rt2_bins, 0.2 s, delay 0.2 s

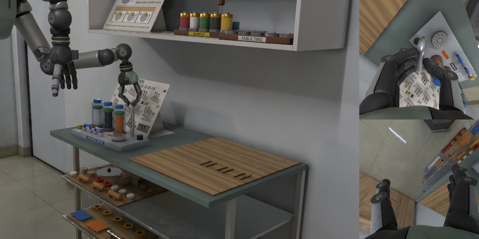R 468 -302 358, 0 0 -100, 0 100 0, 126, tips 0 -75 145, 23 74 147, 0 74 147, -23 74 147. L 624 215 214, 16 4 -99, -99 -6 -16, 13, tips 0 17 144, 23 -12 146, 0 -14 146, -23 -13 146. Base. Camera 945 -1758 614, -5 97 -23, 100 6 2

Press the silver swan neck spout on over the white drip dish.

0 128 128 128 128 128 128 0 128 128 128 128 128 128 128 128 128 128 128 128 120 132 129 124 129 85 255 128 128 128 128 128 128 128 128 128 128 128 128 128 128 128
